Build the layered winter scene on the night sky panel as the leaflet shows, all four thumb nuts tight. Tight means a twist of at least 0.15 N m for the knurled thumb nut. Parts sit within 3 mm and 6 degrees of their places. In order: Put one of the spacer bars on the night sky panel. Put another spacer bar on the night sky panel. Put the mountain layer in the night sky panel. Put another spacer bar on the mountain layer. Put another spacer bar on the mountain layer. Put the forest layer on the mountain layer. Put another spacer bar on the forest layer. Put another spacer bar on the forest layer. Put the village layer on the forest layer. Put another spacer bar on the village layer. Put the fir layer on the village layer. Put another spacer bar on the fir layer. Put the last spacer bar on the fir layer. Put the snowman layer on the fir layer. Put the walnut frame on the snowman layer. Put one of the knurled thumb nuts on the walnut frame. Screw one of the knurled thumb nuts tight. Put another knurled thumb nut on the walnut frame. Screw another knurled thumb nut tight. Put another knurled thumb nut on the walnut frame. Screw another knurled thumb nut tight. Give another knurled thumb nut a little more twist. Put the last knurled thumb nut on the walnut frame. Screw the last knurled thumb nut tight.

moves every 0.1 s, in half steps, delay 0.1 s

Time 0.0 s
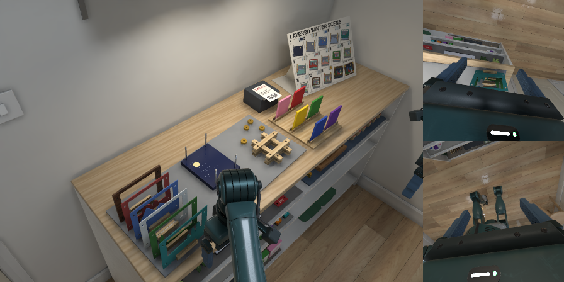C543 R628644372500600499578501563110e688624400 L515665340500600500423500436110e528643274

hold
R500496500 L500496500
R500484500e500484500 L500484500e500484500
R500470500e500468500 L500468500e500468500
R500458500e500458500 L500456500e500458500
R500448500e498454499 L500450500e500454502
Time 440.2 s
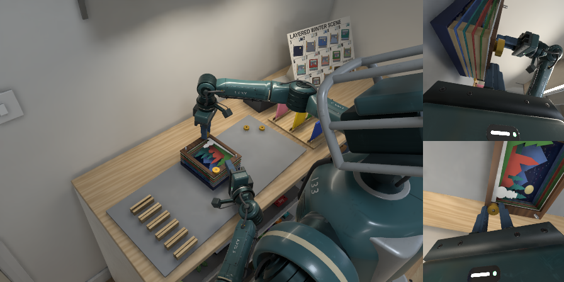C543 R500700470500600501466501406023e575646459 L520699436473505596498400505000e510709314

R500500500500508500500
R500500500500510500500
R500500500500512500500
R500500500500512500500
R500500500500510500500
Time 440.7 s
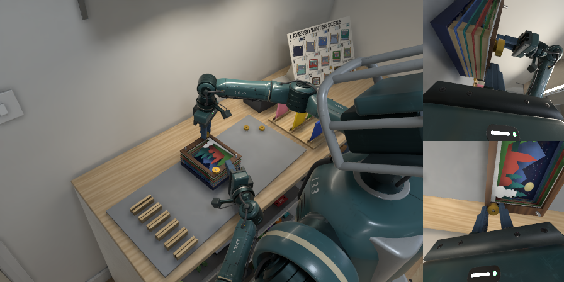C543 R500700470500600501458501409023e575646459 L520699436473505596498400505000e510709314

R500500500500510500500
R500500500500512500500
R500500500500512500500
R500500500500510500500
R500500500500510500500
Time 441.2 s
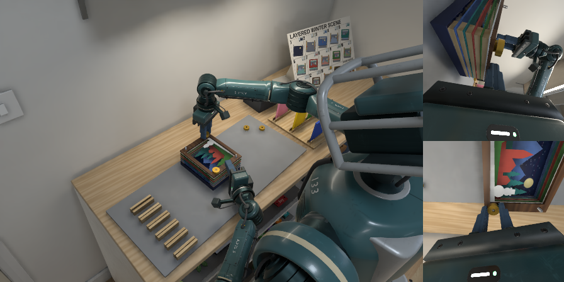C543 R500700470500600501449501414023e575646459 L520699436473505596498400505000e510709314

R500500500500512500500
R500500500500512500500
R500500500500510498500
R500500500500510498500
R500500500500512500500
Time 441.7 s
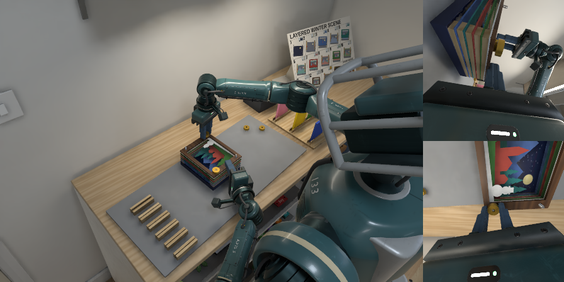C543 R500700470500600501441501419023e575646458 L520699436473505596498400505000e510709314

R500500500500512500500
R500500500500510500500
R500500500500510500500
R498500500500512500500
R498500500500512500500
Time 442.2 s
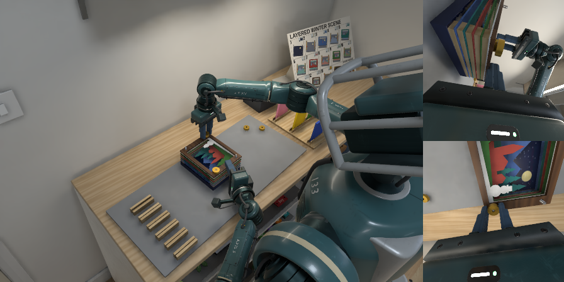C543 R500700470500600501433501426023e575646458 L520699436473505596498400505000e510709314

R500500500500510500500
R500500500498510500500
R500500500498510500500
R500500500500510500500
R500500500500510500500
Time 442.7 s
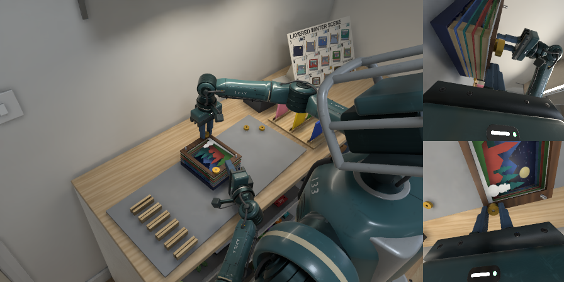C543 R500700470500600500426500433023e575646458 L520699436473505596498400505000e510709314

R498500500500510500500
R498500500500510500500
R498500500500510500500
R500500500500510500500
R500500500500510500500
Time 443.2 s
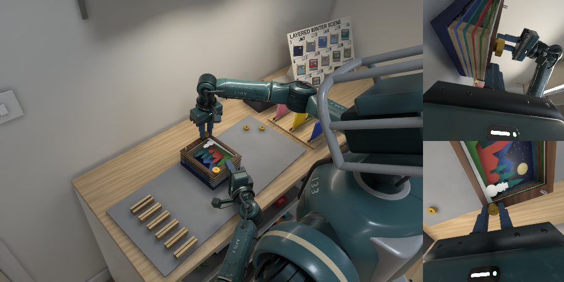C543 R500700471500600501420501440022e575646458 L520699436473505596498400505000e510709314

R500500500500510500500
R500500500500508500500
R498500500500506500500
R498500500500506500500
hold
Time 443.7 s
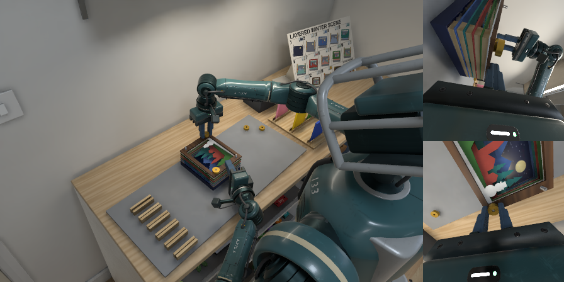C543 R500700471500600501416501446022e575646458 L520699436473505596498400505000e510709314

R500500500500504500500
R500500500500504500500
R500500500500504500500
R498500500500504500500
R498500500500506500500
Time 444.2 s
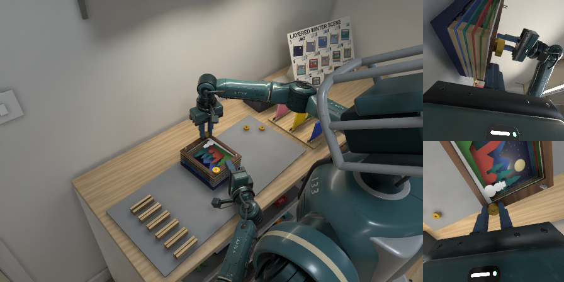C543 R500700471500600501414501448022e575646458 L520699436473505596498400505000e510709314

hold
R500500500500504500500
R500500500500504500500
R500500500500504500500
R498500500500504500500
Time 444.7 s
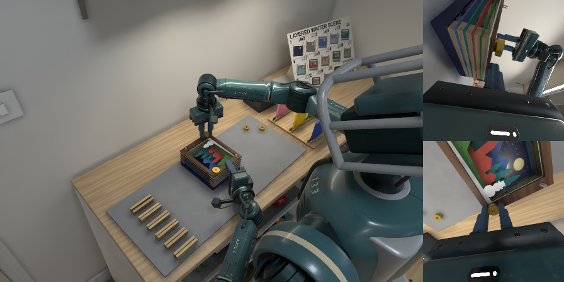C543 R500700471500600501413501451022e575646459 L520699436473505596498400505000e510709314

R498500500500506500500
hold
R500500500500504500500
R500500500500504500500
R500500500498504500500
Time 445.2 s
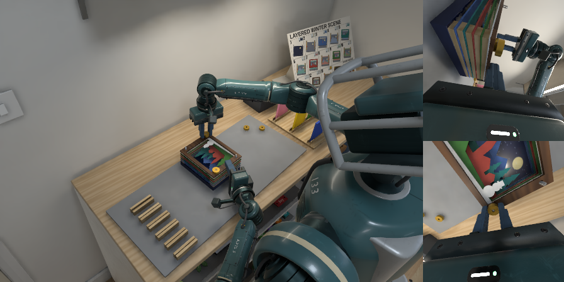C543 R500700471500600501411501454022e575646458 L520699436473505596498400505000e510709314

R498500500498506500500
R498500500500506500500
R498502500500504500500
R500502500500504500500
R500502500500506500500
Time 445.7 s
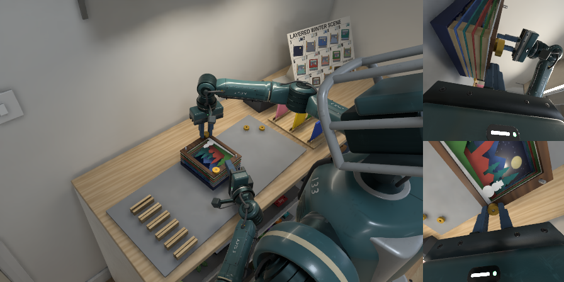C543 R500700471500600501410500457022e575646458 L520699436473505596498400505000e510709314

R500502500500508500500
R500502500500510500500
R498502500500508500500
R498502500500506500500
hold
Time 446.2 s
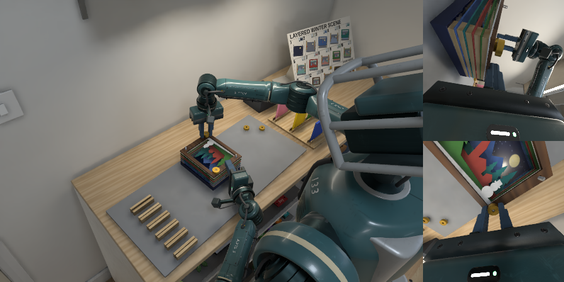C543 R500700471500600501407500463022e575646458 L520699436473505596498400505000e510709314

R500500500500504500500
R500500500500506500500
hold
hold
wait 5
R500500500500506500500
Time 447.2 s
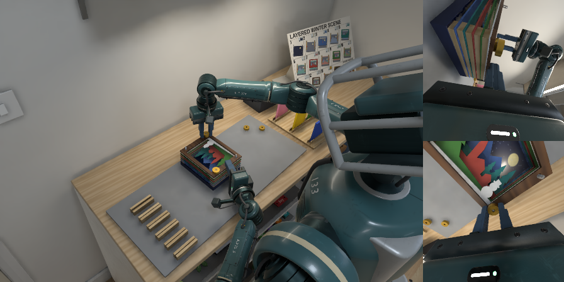C543 R500700471500600501406500466022e575646459 L520699436473505596498400505000e510709314

R500500500500508500500
R500502500500508500500
R500502500500510500500
hold
R500502500498504500500
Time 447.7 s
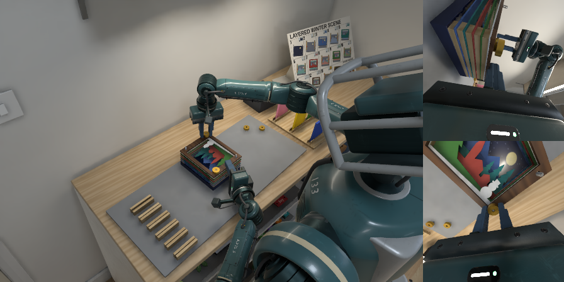C543 R500700471500600501404500471022e575646459 L520699436473505596498400505000e510709314

R500502500498504500500
R500502500500506500500
hold
R500502500500504500500
hold
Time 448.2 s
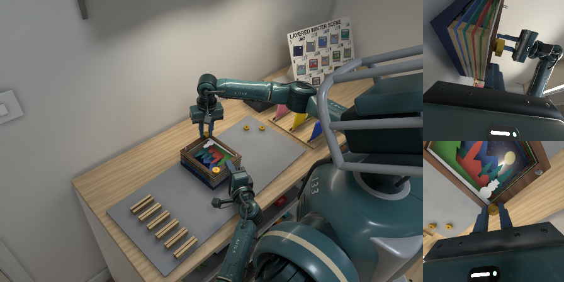C543 R500700471500600501403500474022e575646459 L520699436473505596498400505000e510709314

R500502500500504500500
hold
R500502500500504498500
hold
R500500500500506500500
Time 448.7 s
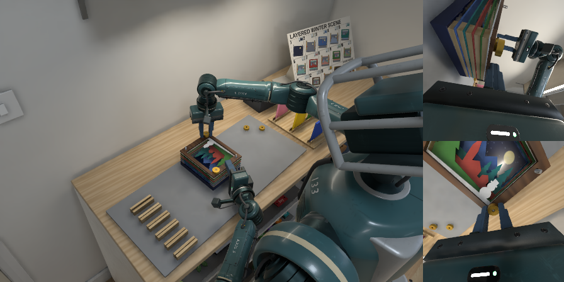C543 R500700471500600501403500476022e575646458 L520699436473505596498400505000e510709314

R500500500500508500500
R500500500500508500500
R500500500500498500500
hold
hold
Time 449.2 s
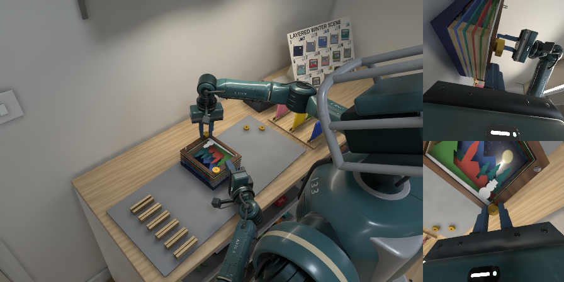C543 R500700471500600501402500479022e575646459 L520699436473505596498400505000e510709314

hold
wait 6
R500500500500498500514
hold
hold
hold
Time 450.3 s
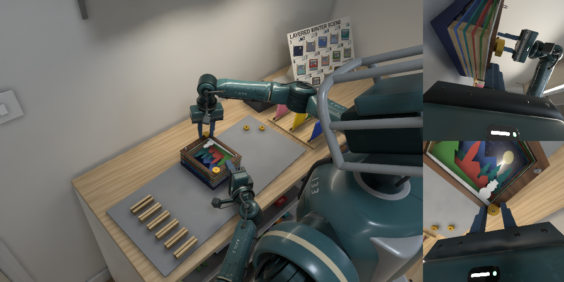C543 R500700470500600501403500477035e575646459 L520699436473505596498400505000e510709314

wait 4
R499502502
hold
hold
R500486500
R500470500
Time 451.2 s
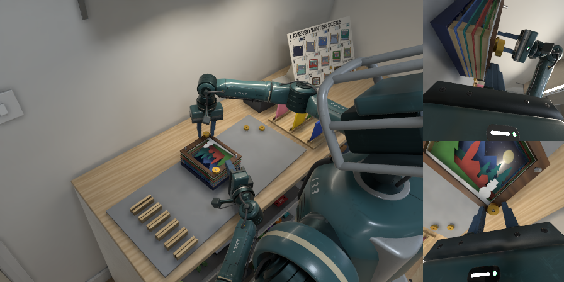C543 R500700471500600501403500477036e575646459 L520699436473505596498400505000e510709314

R503460505500494500500
R506458509500486500500
R513474511500480500500
R518494514500474500500
R520502516500470498500
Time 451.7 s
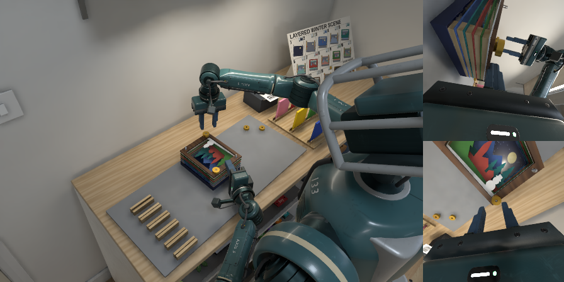C543 R503691473500600501406500466036e577642460 L520699436473505596498400505000e510709314

R520502516500468498500
R518502516500468500500
R518502516498470500500
R520502516498470500500
R521502517500470500504
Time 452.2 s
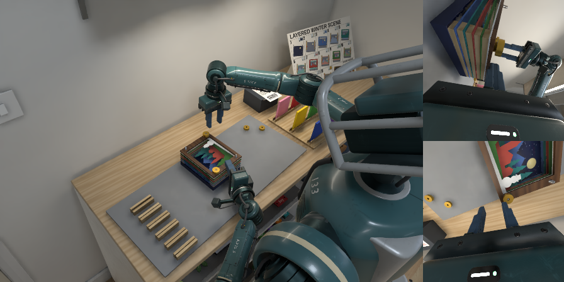C543 R508691477500600501420500439036e582642463 L520699436473505596498400505000e510709314

R521504517500470500500
R520504516500470500500
R518502516500470500497
R519502518500470498500
R518502516500468498500
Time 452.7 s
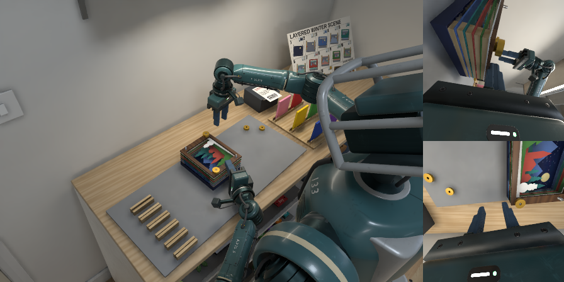C543 R514692481500600501441500419037e588642466 L520699436473505596498400505000e510709314

R518502516500470500500
R520502516500470500500
R520504516500470500500
R521504517500470500504
R518502516500470500500
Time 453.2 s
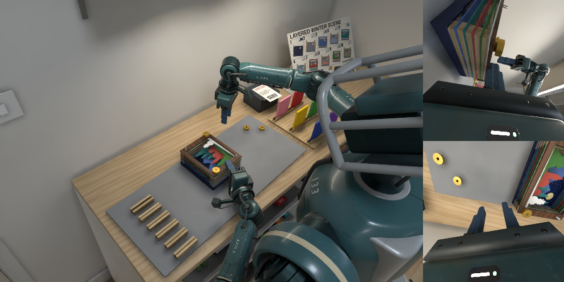C543 R519692485500600501468501405039e592642468 L520699436473505596498400505000e510709314

R518502516500470500497
R519502518500470500500
R521504517500470500500
R520504516500470498500
R520502516500470498500
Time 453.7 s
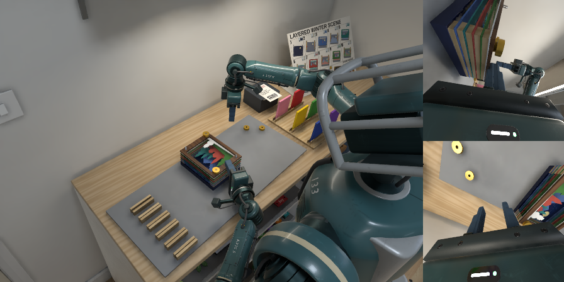C543 R525693489499600501497501400038e597642470 L520699436473505596498400505000e510709314

R520502516500468500500
R520502516500470500504
R520502516500470500500
R518502516500470500497
R518502516500470500500
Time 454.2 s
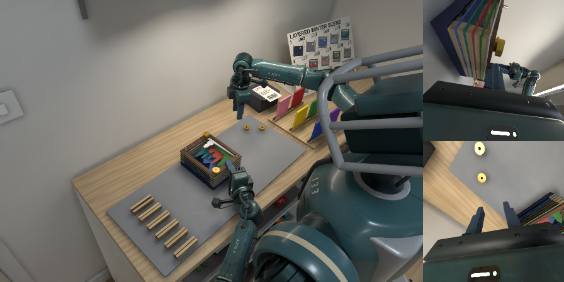C543 R531693494499600501527501404042e602642471 L520699436473505596498400505000e510709314

R520504516500470500500
R520508516500470500500
R519520518500470498500
R519532518500470498500
R521546517500470500500
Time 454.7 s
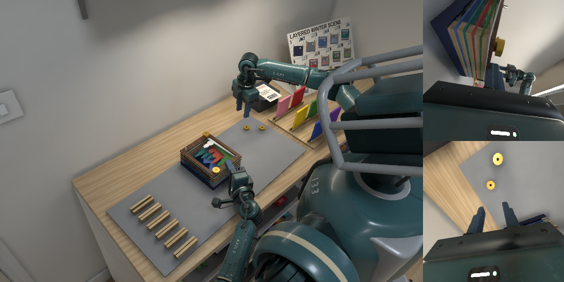C543 R536696498500600500553500415039e606643471 L520699436473505596498400505000e510709314

R520554516500470500500
R520560514500470500500
R516558515500472500500
R511544512500480500500
R508528506500486500500
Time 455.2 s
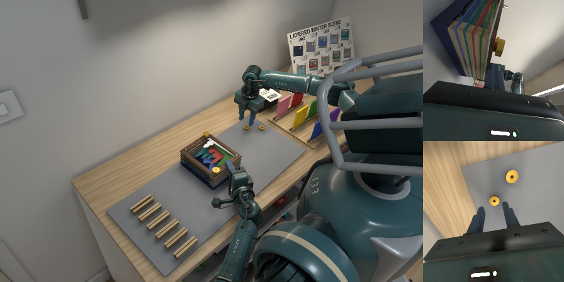C543 R542711502500600500574500433039e610649471 L520699436473505596498400505000e510709314

R505516505500492500500
R503510503
R500506502
hold
hold
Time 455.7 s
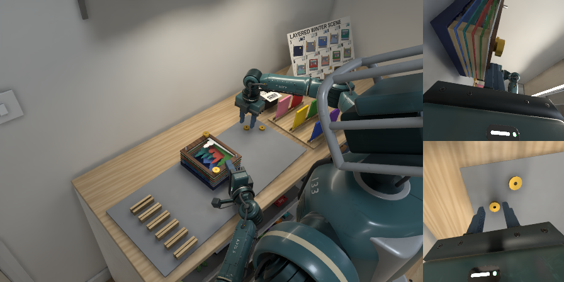C543 R543714503500600500578500437039e610650471 L520699436473505596498400505000e510709314

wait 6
R500504498
R499510496500502500500
R499516496
R500518498
R500518500
R500516500
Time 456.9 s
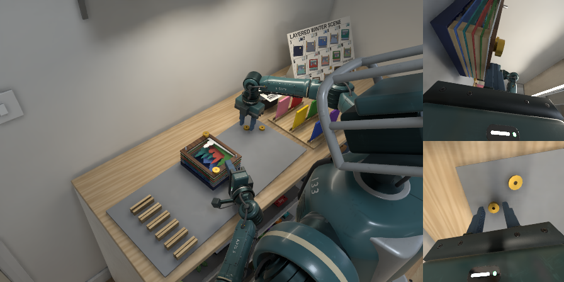C543 R543717502500600500577500436039e610652471 L520699436473505596498400505000e510709314

R500512500
hold
R498504500
R498502500500500500461
hold
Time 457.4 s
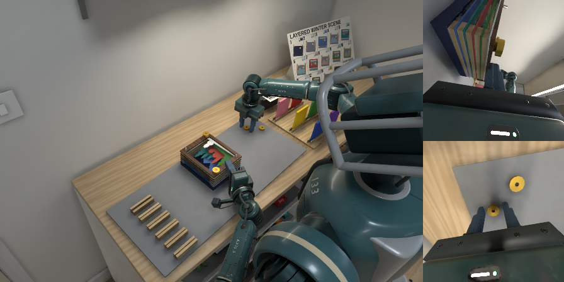C543 R543719502500600500577500436039e610653471 L520699436473505596498400505000e510709314

hold
hold
hold
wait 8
R500498500
R500494500
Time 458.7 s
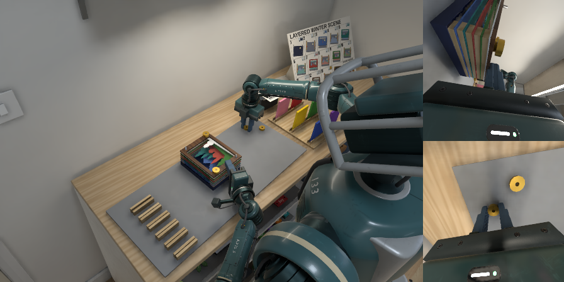C543 R543719502500600500577500436023e610653471 L520699436473505596498400505000e510709314

R498488500
R498482500
R500472502
R500462500
R492454494500492500500
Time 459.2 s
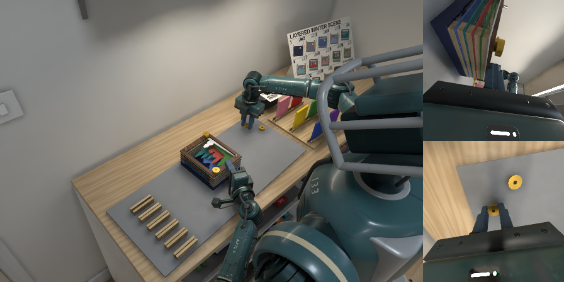C543 R543715502500600500577500436023e610651471 L520699436473505596498400505000e510709314

R484452487500484500500
R477458483498476500500
R472466478498472500500
R469470477500470500500
R469472477500468500500
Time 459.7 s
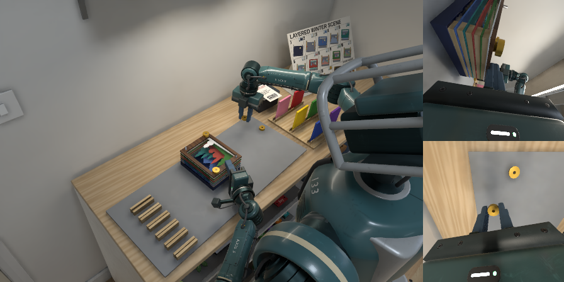C543 R538703498499600500587501450023e608646472 L520699436473505596498400505000e510709314

R472474478500470500500
R470474479500470500500
R469476477500470500500
R469476477500470500500
R469478475500470500500
